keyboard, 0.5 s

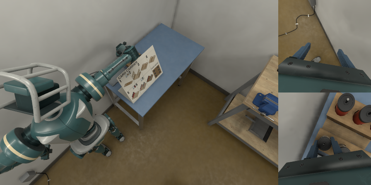R -165 1072 885, 2 95 32, 100 0 -7, 39. L -819 1308 41, -34 94 0, -14 -5 99, 90. Base. Camera 1975, -1 90 43, 100 2 0

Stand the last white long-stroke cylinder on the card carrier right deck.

R> r1 z15
